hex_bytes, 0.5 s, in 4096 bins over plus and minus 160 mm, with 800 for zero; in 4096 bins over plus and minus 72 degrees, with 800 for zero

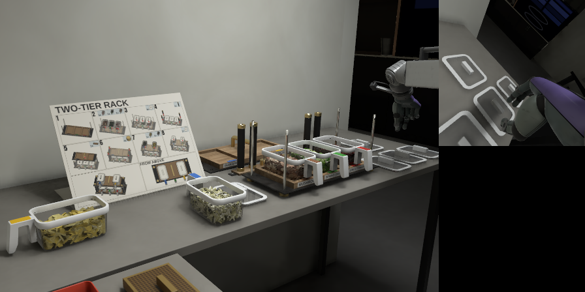R 652 340 1490, 0 100 1, 67 -1 74, 32, tips 15 24 122, 24 71 123, 6 71 123, -8 31 78, -18 33 70. Base. Camera 1274, 0 27 96, 100 0 0

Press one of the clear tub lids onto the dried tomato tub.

7DAA40B1F8087F797FA7A800800800800800800800800800800800800800800800800800800
